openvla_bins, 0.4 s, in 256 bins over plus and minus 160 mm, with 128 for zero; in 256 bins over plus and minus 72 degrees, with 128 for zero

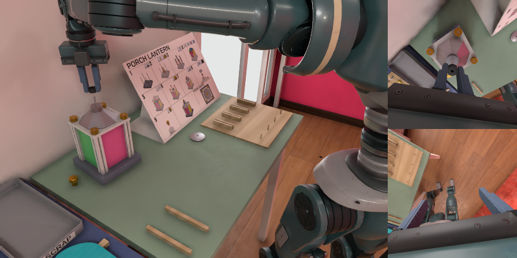R 580 -341 867, 0 83 55, 99 -8 12, 110. L -275 -114 809, 0 83 55, 100 -4 7, 20. Base. Camera 614, 0 -83 -55

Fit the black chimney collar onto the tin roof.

128 128 128 128 128 128 255 129 131 129 128 128 128 32 128 128 128
